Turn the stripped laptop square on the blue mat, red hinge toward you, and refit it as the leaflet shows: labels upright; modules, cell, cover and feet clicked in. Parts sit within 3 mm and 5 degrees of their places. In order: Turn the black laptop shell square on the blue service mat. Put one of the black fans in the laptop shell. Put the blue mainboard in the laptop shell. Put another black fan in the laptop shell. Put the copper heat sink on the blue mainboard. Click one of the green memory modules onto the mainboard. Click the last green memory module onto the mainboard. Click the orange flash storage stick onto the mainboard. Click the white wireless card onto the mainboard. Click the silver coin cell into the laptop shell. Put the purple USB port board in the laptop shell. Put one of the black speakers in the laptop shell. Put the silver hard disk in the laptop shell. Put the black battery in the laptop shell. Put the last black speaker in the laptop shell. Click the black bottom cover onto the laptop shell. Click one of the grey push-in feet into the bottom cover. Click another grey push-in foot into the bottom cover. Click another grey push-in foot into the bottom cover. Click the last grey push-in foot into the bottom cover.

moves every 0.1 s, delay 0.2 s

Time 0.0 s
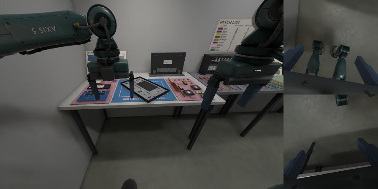C533 R559545306499600500401499489110e615497255 L474550322500600499599500510110e409506288 E494533

hold
B502499500
B509498500
B518496500
B528493499
B537491499
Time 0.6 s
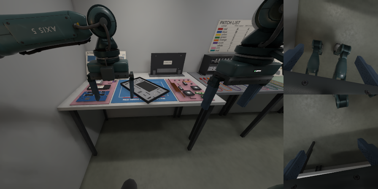C533 R559545306499600501401499489110e615497255 L474550322500600500599500510110e408507287 E494533

B545489499
B551487499
B556486499
B561485499
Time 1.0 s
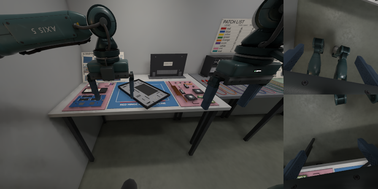C533 R559545306499600500401499489110e615497253 L474550322500600500599500510110e408506285 E494533

B565484498
B567483498
B569483498
B568484499
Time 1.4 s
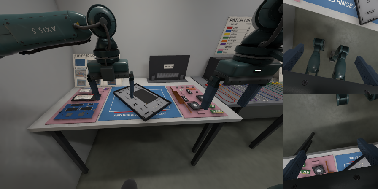C533 R559545306499600500401499490110e615497252 L474550322500600500599500510110e408506284 E494533

B566484499
B562484499
B558485499
B553487499
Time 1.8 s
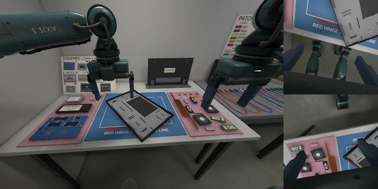C533 R559545306499600500401499489110e615497252 L474550322500600499599500510110e408506284 E494533

B548489499
B540490499
B532492499
B523494499
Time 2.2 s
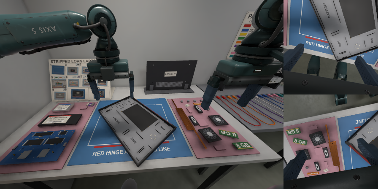C533 R559545306499600500401499489110e615497253 L474550322500600499599500510110e408506285 E494533

B514497499
hold
hold
B500500500
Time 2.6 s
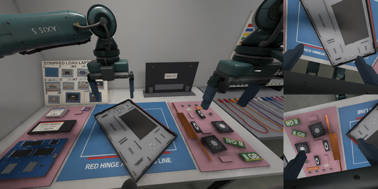C533 R559546306499600500401499489110e615496255 L474550322500600499599500510110e409506287 E494533

E490503
E465510
E432519
E405526
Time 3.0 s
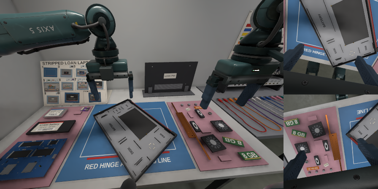C534 R556545308499600500401499485110e614496260 L470549321500600499599500514110e406506284 E492533

E396528
E408525
E439516
hold
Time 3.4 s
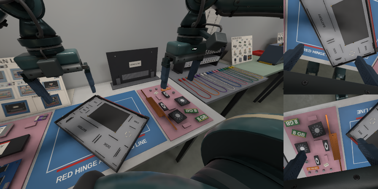C539 R524543324499600500412499452110e595494299 L439547306500600499588500548110e393504249 E471539

hold
hold
hold
hold
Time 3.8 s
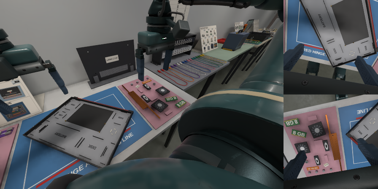C541 R509542327499600500421499439110e583493314 L428546296500600499579500561110e391503233 E462541

hold
E501500
E514500
E538500
E571500
E603500
E629500
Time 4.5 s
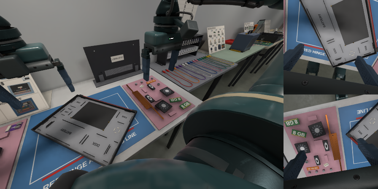C542 R517542326499600500416499446110e590493306 L434546302500600499584500554110e391503242 E467541

E645500
E650500
E643500
E624500
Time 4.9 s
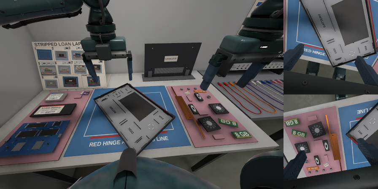C542 R565542303499600500400499497110e617493248 L480546325500600499600500503110e413503295 E498541

E595500
E560500
hold
hold
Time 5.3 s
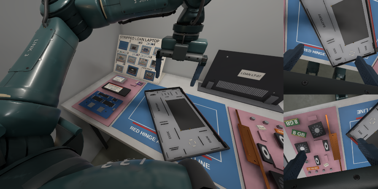C542 R593542258500600501413499549110e609493185 L532546320500600500587500451110e459503330 E529541

hold
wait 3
E499500
E486500
E458500
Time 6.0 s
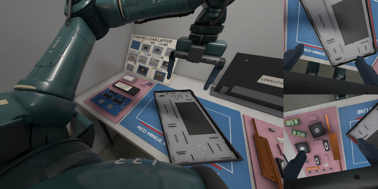C542 R594542254500600501415499552110e607493180 L536546319500600500585500448110e463503331 E532541

E424500
E399500
E392500
E406500
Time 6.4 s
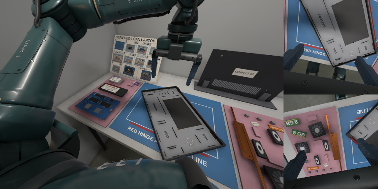C542 R587542272499600501406499535110e615493202 L518546324500600500594500465110e444503323 E520541

E438500
hold
hold
hold
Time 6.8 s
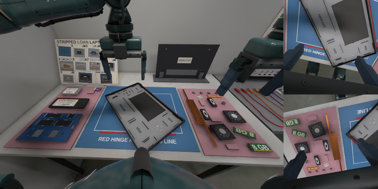C542 R566542302499600500400499498110e617493246 L482546325500600499600500501110e414503297 E499541

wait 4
R501500500
R503499501501501501500
R506498503501502503500
R509497504502503504500e507508493
